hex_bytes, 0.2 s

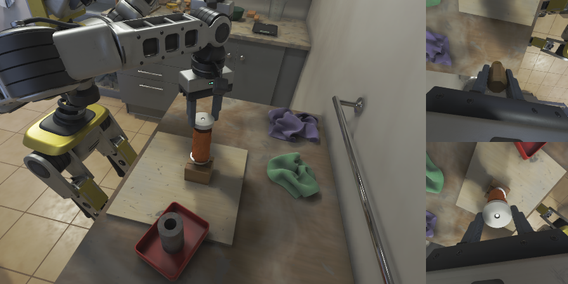R 7 355 492, 0 100 0, -86 0 -51, 54. L 13 274 752, 0 100 0, -96 0 28, 31. Base. Camera 572, 6 66 75, 100 -8 0

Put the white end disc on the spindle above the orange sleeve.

80A80383D8008008009A5800800800800800800CD1800800800
